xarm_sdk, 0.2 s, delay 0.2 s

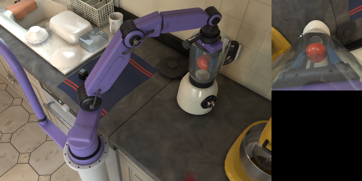R 516 -147 246, 11 -3 -99, 27 96 0, 64. Camera -216 -473 971, 47 45 -76, 68 -74 -2
arm.set_servo_cartesian([515.7, -147.5, 245.9, 180.0, 6.6, 164.2])
arm.set_gripper_position(575)

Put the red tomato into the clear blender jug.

arm.set_servo_cartesian([514.9, -148.4, 239.4, 180.1, 6.0, 164.1])
arm.set_gripper_position(702)
